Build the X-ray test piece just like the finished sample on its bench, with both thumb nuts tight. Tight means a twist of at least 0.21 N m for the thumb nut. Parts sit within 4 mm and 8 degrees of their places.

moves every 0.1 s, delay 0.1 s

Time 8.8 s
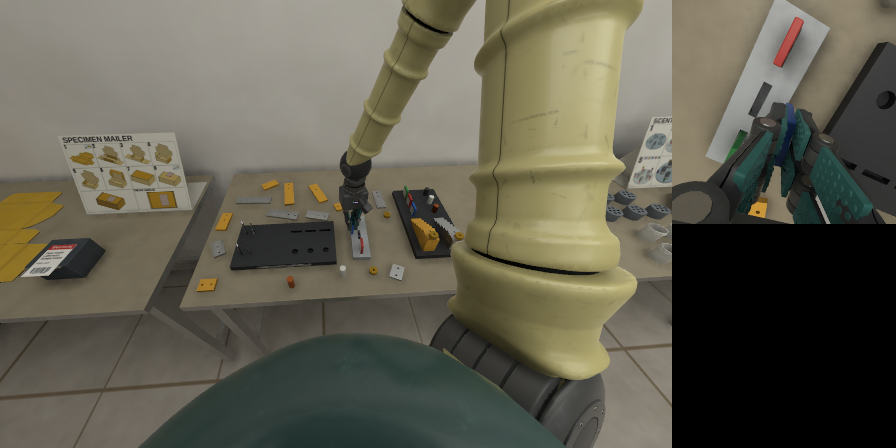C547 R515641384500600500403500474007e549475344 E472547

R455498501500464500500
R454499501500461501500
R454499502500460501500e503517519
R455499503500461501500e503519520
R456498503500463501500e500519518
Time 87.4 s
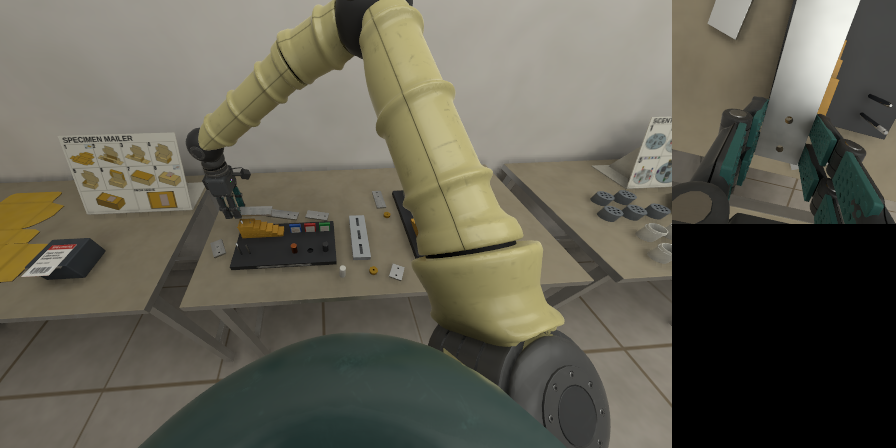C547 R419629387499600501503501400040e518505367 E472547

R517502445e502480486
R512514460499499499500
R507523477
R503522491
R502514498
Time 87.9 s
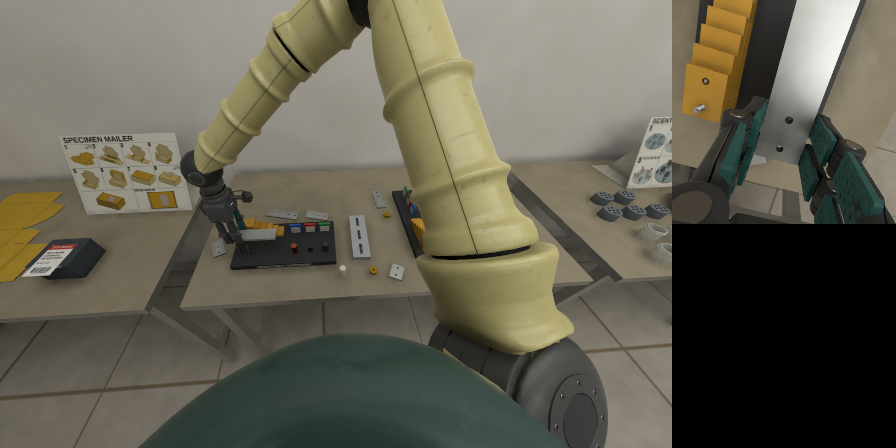C547 R426632364500600501505501400040e518497361 E472547

R501505499
hold
R500500500
hold
hold
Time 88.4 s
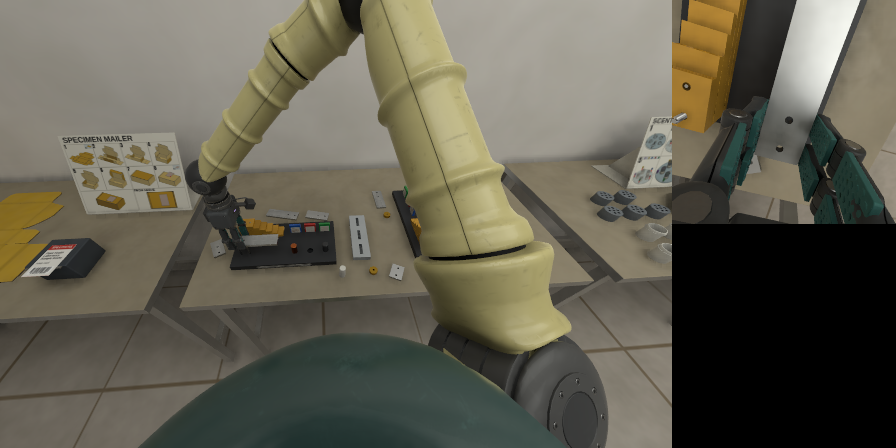C547 R426636363500600500505500400040e516498361 E472547

hold
R500498500
hold
hold
hold
R499500500
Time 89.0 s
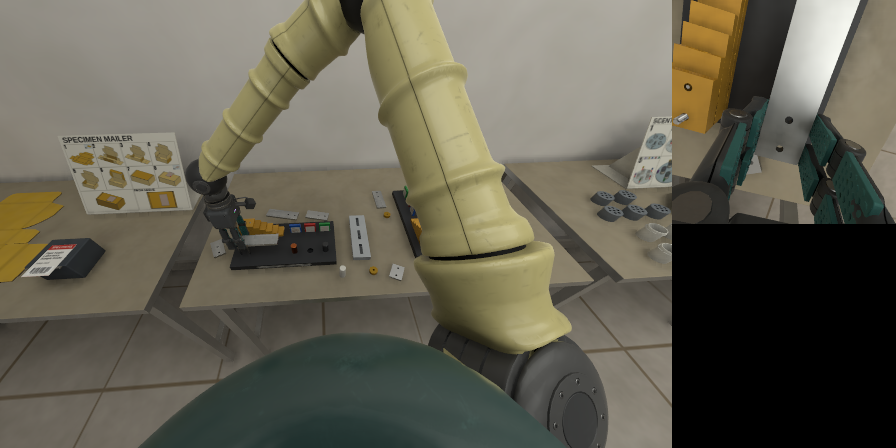C547 R427636363500600500505500400040e517498361 E472547

R499502500
R499505500
R499508499
hold
hold
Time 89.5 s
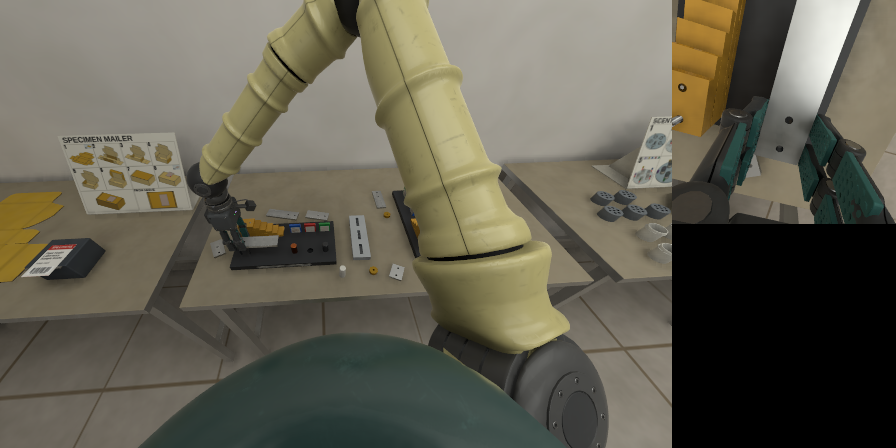C547 R426638363500600500505500400040e515499362 E472547

hold
R500509500
R500519499
R501528499e488515506
R501529500e488516507
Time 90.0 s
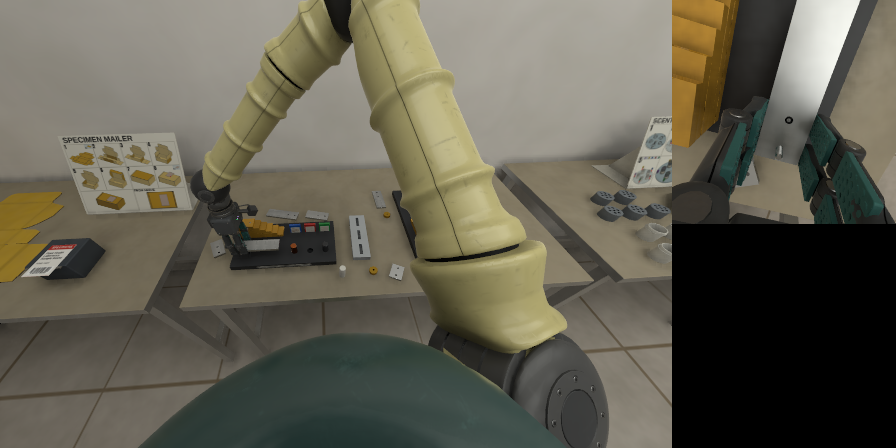C547 R426644363500600500505500400040e513501362 E472547

R501521500
R501513500500500500514
R501505500500500500511
hold
R500500500
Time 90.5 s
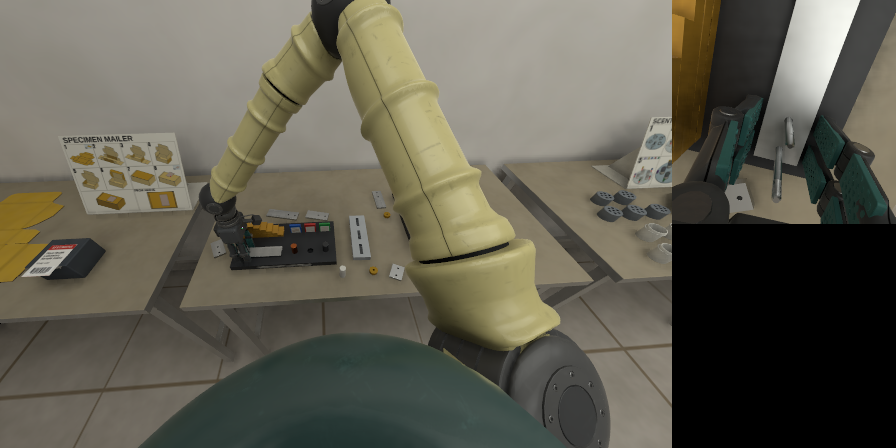C547 R427652363500600500505500400051e509507365 E472547

R500499499
R499490499
R500481499500500500504
R500476500500502500500
R500475500500506500500e510486494
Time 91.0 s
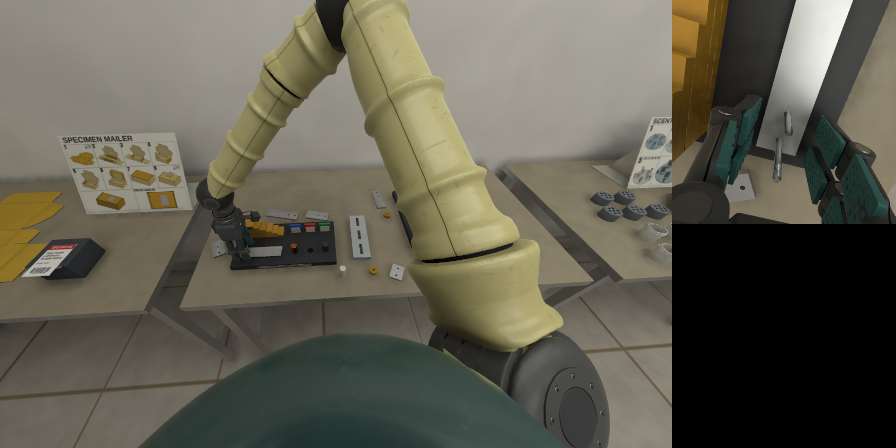C547 R427646363500600500504500400055e511503363 E472547

R500471502500516500500e510481490
R503467505500526499500e509476484
R506470509500533499500e508475482
R508476512500537500500e505477482
R509484516500539500500e502480483
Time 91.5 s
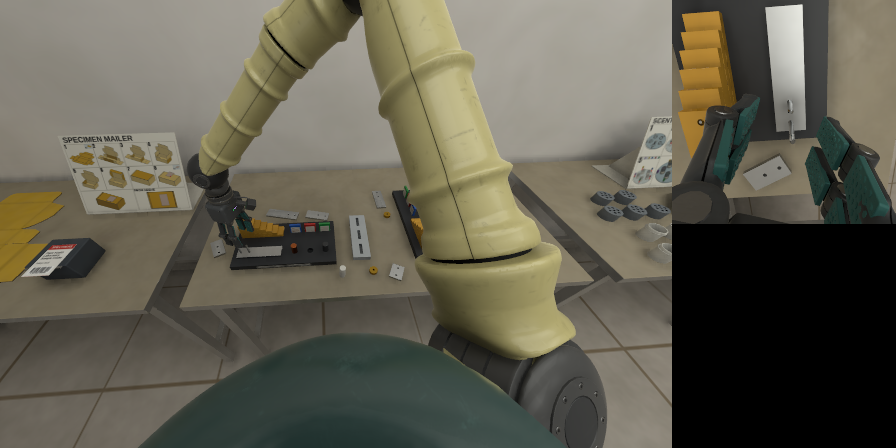C547 R428632366500600500463500407055e515493357 E472547

R510490518500538500500e499484485
R512495518500537500500e497487487
R514499519500537500500e495490488
R514502522500538500500e493492489
R515504524500538499500e492495491
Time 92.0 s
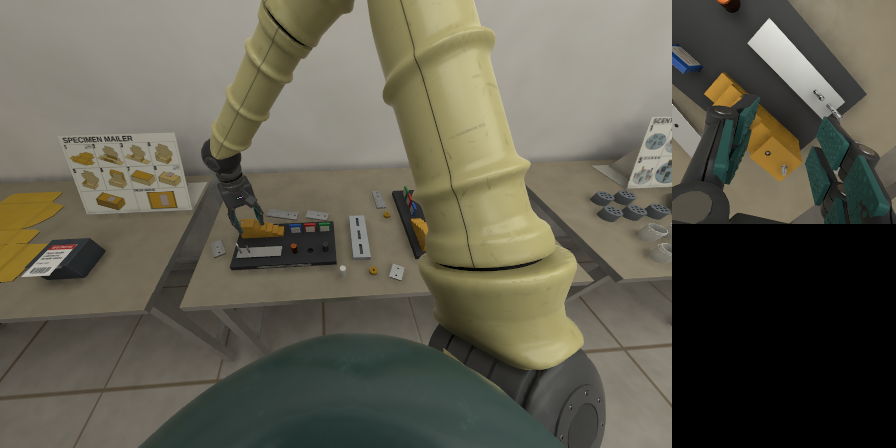C547 R435628376500600500411500454055e515485349 E472547

R515504524500538499500e491496492
R515503524500538500500e491496492
R515503524501538500500e490496492
R516504523501538500500
R516505524500538500500
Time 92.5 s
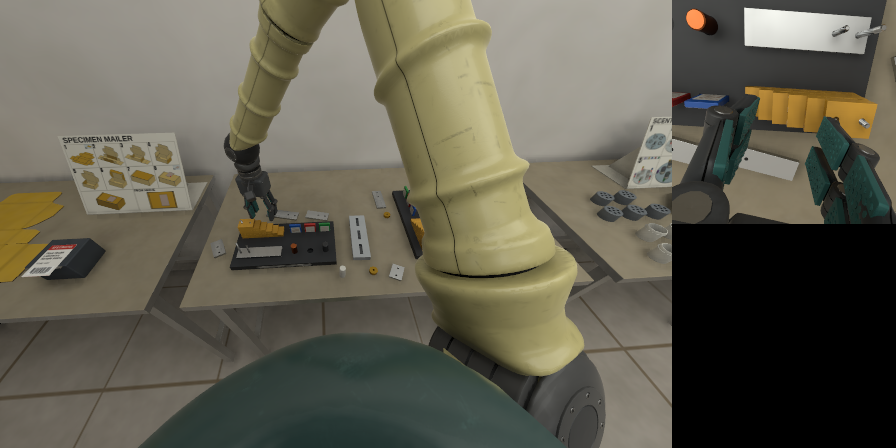C547 R443631388500600500403500524055e511483345 E472547

R516504526500538500500
R516504527500538499500
R516504526500537499500e489504498
R516504525501536500500e490505500
R516506523501535500500e488506499
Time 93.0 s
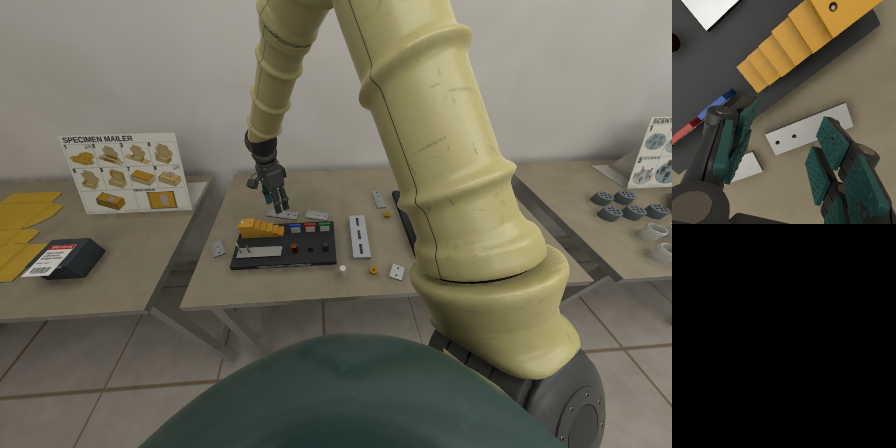C547 R452633402500600499443501582055e505484344 E472547

R514512521501536500500e483509500
R511518518500537500500e480514503
R508525514500534500500e478518505
R506529510501528499500e479520506
R504525504501519499500e484516505
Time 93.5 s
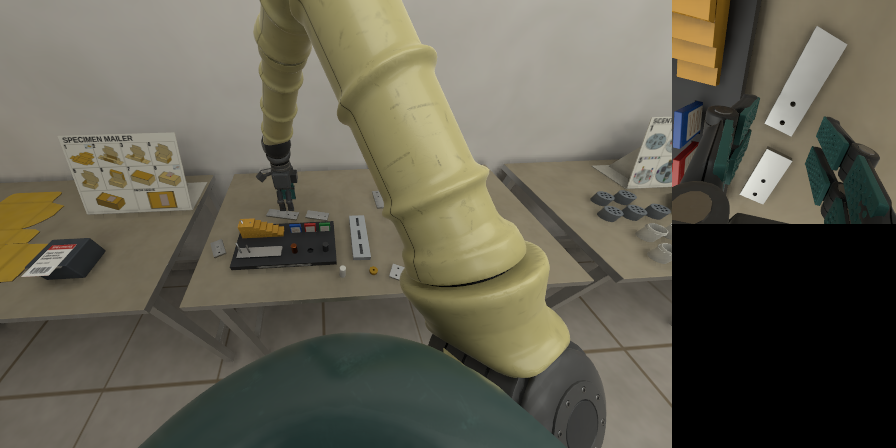C547 R459642412500600499504501600055e496490345 E472547

R501516501501511500500e489510503
R500507500500505500500e494505501
hold
hold
R500500499
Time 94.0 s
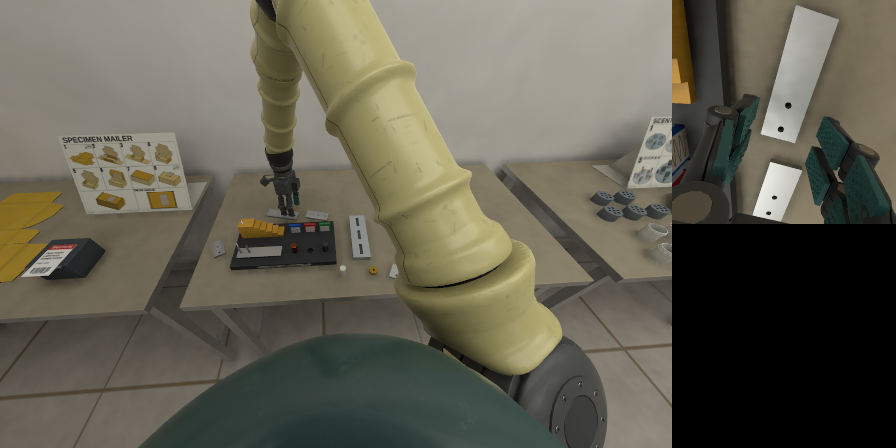C547 R459648413500600500520500598055e491495347 E472547

R500500499
hold
R500506500
R499516500
R498522500
